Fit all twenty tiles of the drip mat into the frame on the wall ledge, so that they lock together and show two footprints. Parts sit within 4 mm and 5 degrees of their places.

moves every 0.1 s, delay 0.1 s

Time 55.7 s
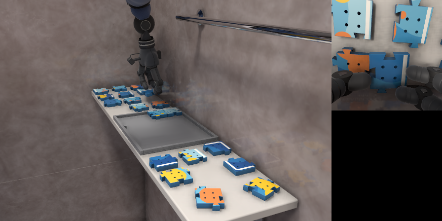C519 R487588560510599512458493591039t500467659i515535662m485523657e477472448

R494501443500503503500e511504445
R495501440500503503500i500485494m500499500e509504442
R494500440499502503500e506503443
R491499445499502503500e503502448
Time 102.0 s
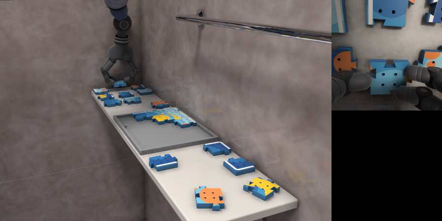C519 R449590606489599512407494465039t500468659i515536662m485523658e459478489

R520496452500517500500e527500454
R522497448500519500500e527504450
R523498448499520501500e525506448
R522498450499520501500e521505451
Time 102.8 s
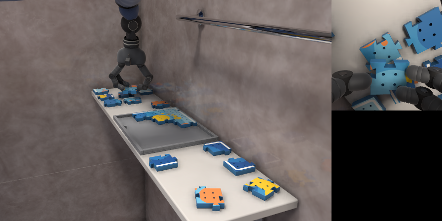C519 R467588566496599516402493518039t500468659i515536662m485523658e479478447

R522500449499520500500
R523501448499520500500i500484494m500499500
R524500448499520501500e505502451
R524499448499520501500e502492452
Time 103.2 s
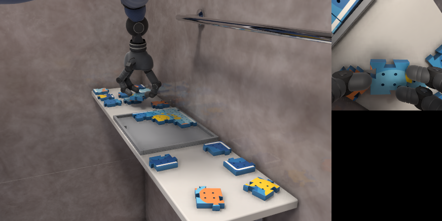C519 R477589544501599516411493546039t500468659i515536662m485523658e483481425

R524498449499520500500e499485455
R524497450499520500500e498490454
R524497450499519500500e497497455
R523497449500520500500e496502453
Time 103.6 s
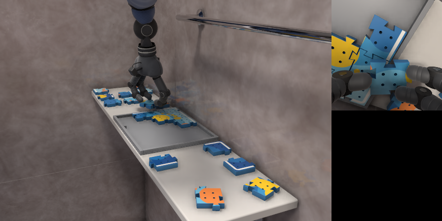C519 R488588522505599515429493570039t500468659i515536662m485523658e483476404

R521497450500520500500e495504455
R518498454499519501500e495506460
R515500462499516500500e495505469
R514502471499512500500e496506478
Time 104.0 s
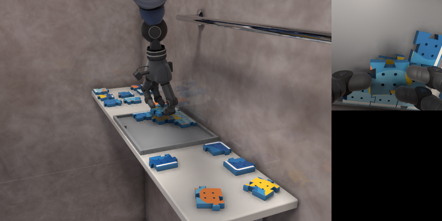C519 R497588500508599513452492587038t500468659i515536662m485523658e481477385

R510505485499507500500e498505488
R506507496
R502505501
hold
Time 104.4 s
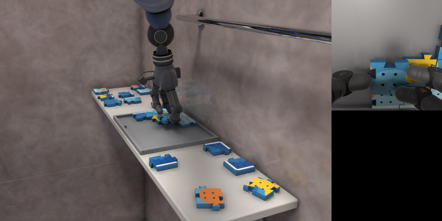C519 R502591492509599512463492593038t500468659i515536662m485523658e480479379

hold
hold
hold
hold
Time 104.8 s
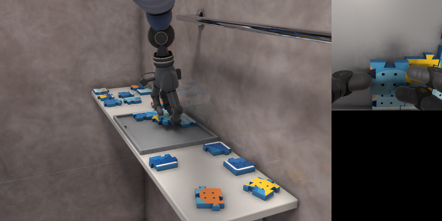C519 R502591492509599511463493593038t500468659i515536662m485523658e480479379

R499498502
R498498502
hold
hold
hold
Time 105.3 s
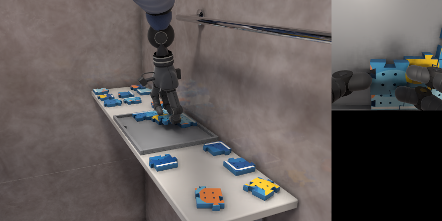C519 R502591493509599511463493593038t500468659i515536662m485523658e480479380

R500500500501499500500
R501501499501498500500
R500502499
R499502501
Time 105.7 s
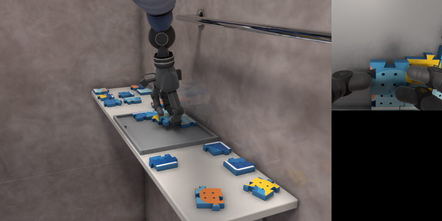C519 R503592492509599512461492592038t500468659i515536662m485523658e480480379

R499503501
R499504501t500509497i500484493
R498504500
R498503500
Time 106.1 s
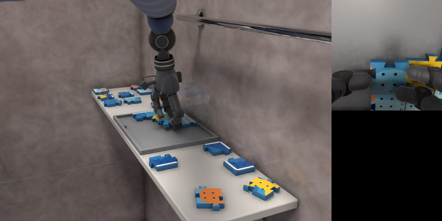C519 R503594493509599512461492592038t500468659i515536662m485523658e480481379

hold
hold
hold
R499498501t500505498i500492497
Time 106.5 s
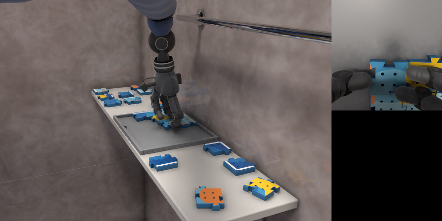C519 R503595492509599512461492592039t500467660i515535661m485523658e480481379

Rt500500499i500499500
R499497502t500498500i500502503m500502500
R499495501t500497500i500503505m500503500
R500493500t500495500i500505507m500505500
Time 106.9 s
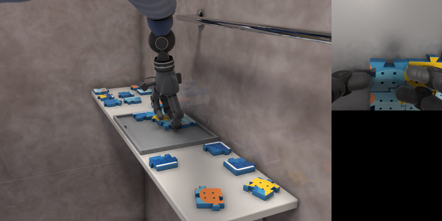C519 R503594493509599512461492592040t500467659i515536663m485523658e480481379

R500492500t500494503i500504506m500511505
R500492500t500496503i500500501m500511506
R499492500i500496496
R499493500t500501501i500496495m500504502
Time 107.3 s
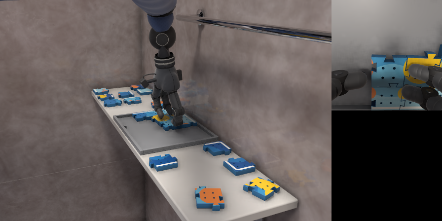C519 R503592493509599513461492592053t500461662i515540668m485534662e480480379

R499495500t500501500
Rm500501500
hold
R498498501
hold
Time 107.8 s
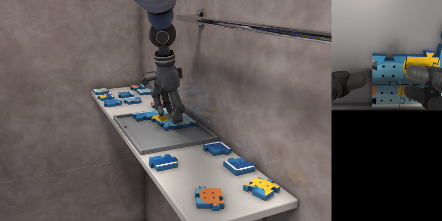C519 R503590492509599513461492592052t500462662i515537664m485536663e480479378

hold
hold
R497493499
R496488495
R502488481500498499500e494494479
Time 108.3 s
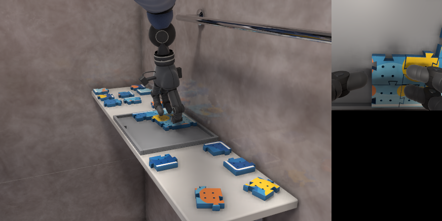C519 R503589492509599512461492592052t500462662i515537664m485536663e480479378

R511492467501497498500e490497466
R520495455501496498500e486501454
R525499449501495498500e484506453
R527501448501495498500e483508455
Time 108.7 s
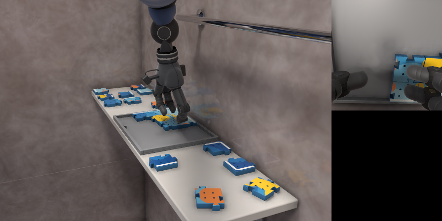C519 R507586480510598514457492590052t500462662i515537664m485536663e475477365

R527502449501495498500e482509456
R525501450501495498500e481508458
R523501449501495497500e480509460
R522500450501495497500e479508461
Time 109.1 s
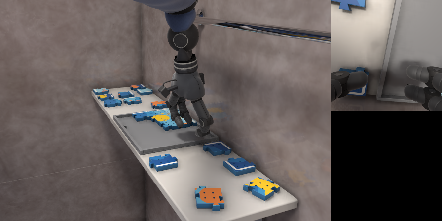C519 R519587458512598517450491586052t500462662i515537664m485536663e468480346

R523500450501495498500e480507466
R525499449501495498500e480507468
R525500450501495497500e480508470
R525499450501495497500e481507473
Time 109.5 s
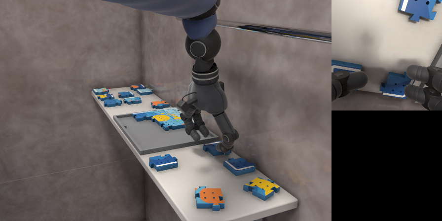C519 R529588436513597520443491582052t500462662i515537664m485536663e459482331

R525499450501495498500e483507477
R526498451501496498500e485507480
R525499455501496498500e489506486
R523499462501496498500e492504490
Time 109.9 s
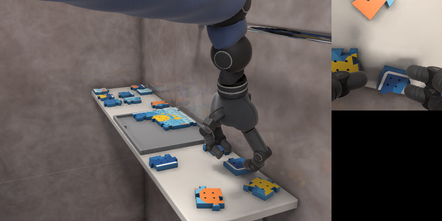C519 R541588414514596523437491577052t500462662i515537664m485536663e451485321

R519500470501497498500e495504494
R513502483e499504498
R507504494e503503503
R502502500499500499500
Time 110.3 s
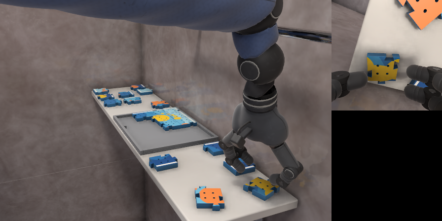C519 R549589401515596526433490574052t500462662i515537664m485536663e448486317

hold
hold
R499498500
R499499501
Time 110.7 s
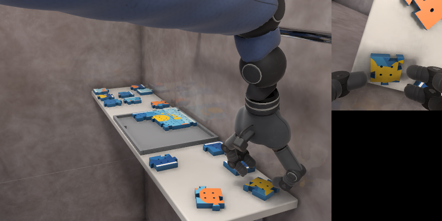C519 R550590401515596525433492574052t500462662i515537664m485536663e449486318

R500504502
R500508502
R500510502
R499511502
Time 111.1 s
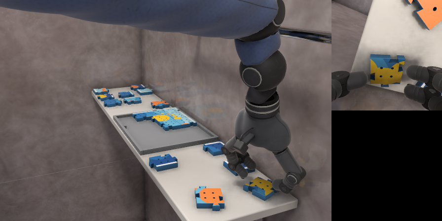C519 R550592401515596525433492574052t500462662i515537664m485536663e449487318

R499509501
R499505501
R499501501
hold
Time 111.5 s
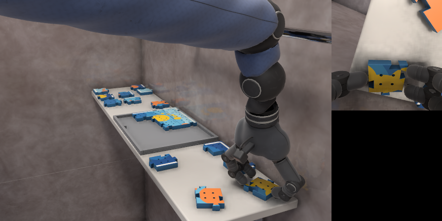C519 R551597402515596525433492574052t500462662i515537664m485536663e450488319

R498499500
hold
hold
hold
Rt500508497i500492496m500492497
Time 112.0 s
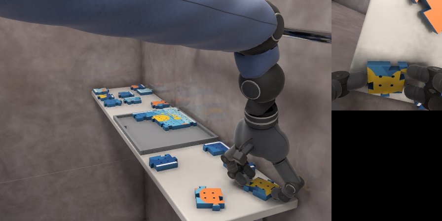C519 R550597402516596525433492574052t500462662i515537664m485536663e450489319

Rt500512497i500488496m500488497
Rt500499500i500501500
Rm500491498
Rm500494499
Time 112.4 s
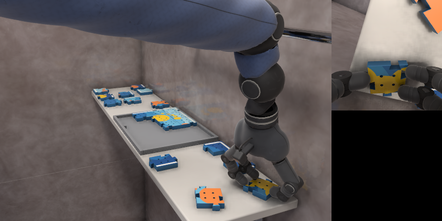C519 R550597402516596525433492574043t500464661i515535663m485526661e450489319

Rm500494500
R499498501t500502499i500499500m500499500
R499497501t500507496i500495498m500498499
R499497502t500511494i500492496m500496497
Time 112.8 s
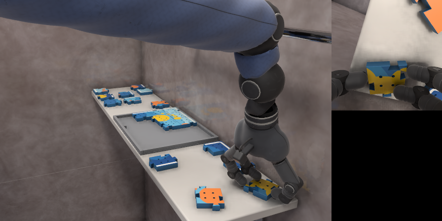C519 R551597402515596525433492574043t500462661i515537663m485521660e450489319

R499497501t500511495i500491496m500494497
R500497501t500507497m500496498
Rt500508497i500490496m500495499
R499497500t500509497i500489495
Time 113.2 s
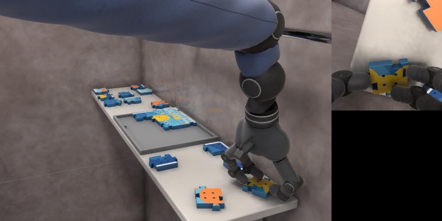C519 R551597402515596525433492574035t500468658i515535662m485516657e450488319

R499495500i500488496m500496500
R499492500t500510496i500487495
R498489501t500510496i500486495m500497499
R498488501
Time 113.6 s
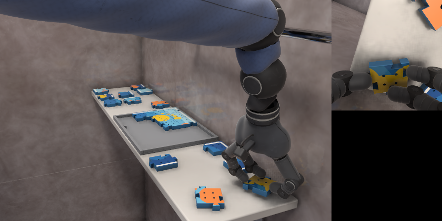C519 R551595402516596525433492574033t500468659i515536661m485512657e450488319

R498487501
R499489501
hold
hold
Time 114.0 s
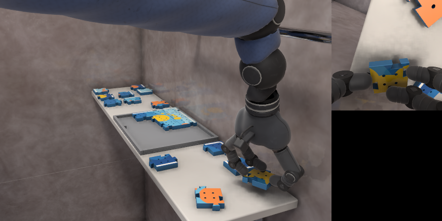C519 R551591402516596525433492574032t500468659i515536661m485510656e449487318

hold
R494494500500499500500
R489490503500498500500
R481491515501494500500e498497498
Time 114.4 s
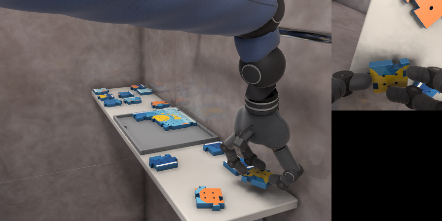C519 R549590402515596525433492574032t500468659i515536661m485510656e449487318

R474495530501490500500e502495503
R469497542500487500500
R467498548500485500500
R467499550500484501500
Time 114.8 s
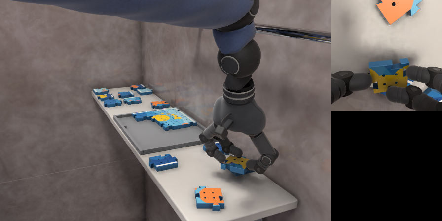C519 R538588416512595528422492562032t500469659i515536661m485510656e449485319

R469499549501484501500e515497519
R469498550501483501500e516495521
R468497551501484500500e516496522
R467498550501484501500e516497522
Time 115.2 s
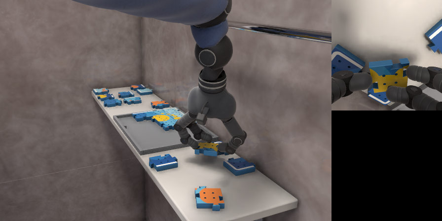C519 R525589437504595530410491542032t500469659i515536661m485510656e455483326

R467498547501484501500e516497524
R468497548501484501500e517498526
R468496549500484501500e519497531
R468497550500484501500e519495533
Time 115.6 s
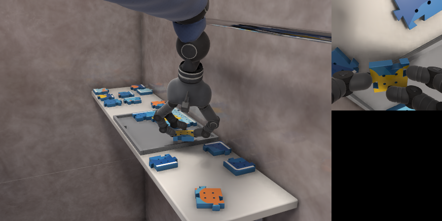C519 R511588458497595530402490520032t500469659i515536661m485510656e462481337

R468498550501484501500e519497537
R468498549501484500500e518498538
R468498549501484500500e517497539
R467498549500484501500e517497542
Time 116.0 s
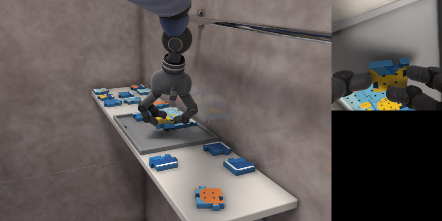C519 R498588479489595529401490496032t500469659i515536661m485510656e471478353

R468497548500485501500e516497544
R474499542501487500500e513500540
R481502533501489500500e510503532
R492505520e506504520
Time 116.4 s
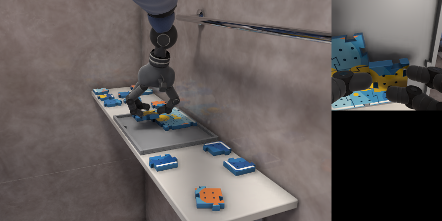C519 R486588497483595526404489475032t500469659i515536661m485510656e477476371

R499507509500498501500
R501505502
R500501501501500500500
hold
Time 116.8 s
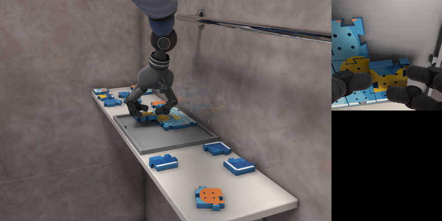C519 R486591501481595525405488472032t500469659i515536661m485510656e479477377

hold
R499500499502500501500
R500501498504501501500
R500502498503501501500
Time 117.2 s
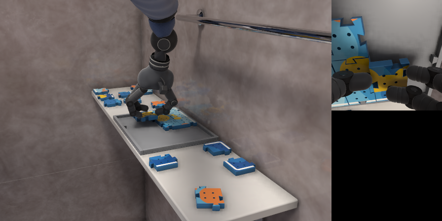C519 R486591501480594527405488472032t500469659i515536661m485510656e479478376

R499502500
R499502501
R498503501
R498503500
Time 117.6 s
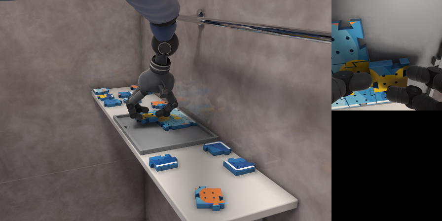C519 R486593501480594529405488472032t500469659i515536661m485510656e479480374

R499502499
hold
hold
R498499501
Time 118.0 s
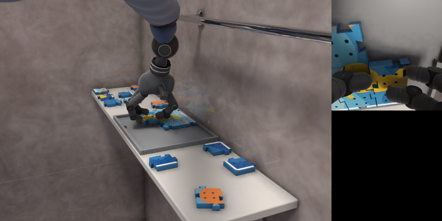C519 R486594500480594529405488472032t500469659i515536661m485510656e479481373

hold
hold
hold
R499498500t500505498i500492498
R499497500t500501500i500499500
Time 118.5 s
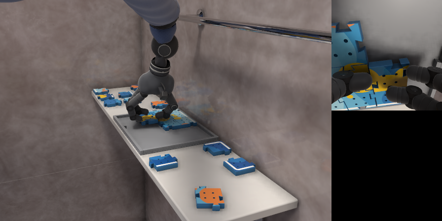C519 R486594500480594529405488472032t500469659i515536661m485510656e479481373

R499496500t500498500i500502503m500502500
R499495500t500497500i500503505m500503500
R499494500t500495500i500505507m500506501
R499493501t500493502i500505511m500520503
